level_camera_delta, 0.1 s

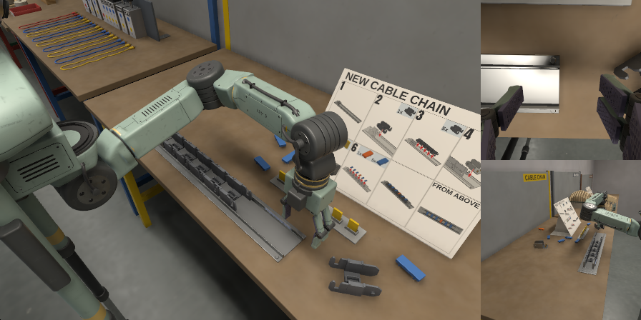R 116 563 401, -1 100 0, 67 1 -74, 80. Base. Camera 643, -2 67 74, 100 4 0

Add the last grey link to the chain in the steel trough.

R534501469500537499500 B500500500
